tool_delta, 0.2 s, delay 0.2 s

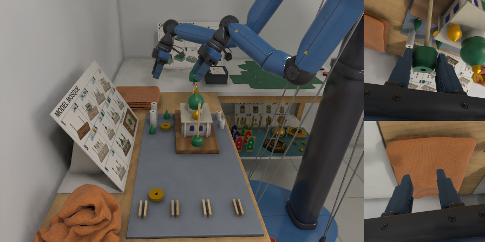R -116 444 1197, -33 94 -7, 21 0 -98, 40. L 63 371 995, -53 83 -16, 30 0 -95, 39. Base. Camera 574, 1 51 86, 100 -2 0

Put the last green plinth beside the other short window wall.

L527500541500500500462 B500500500
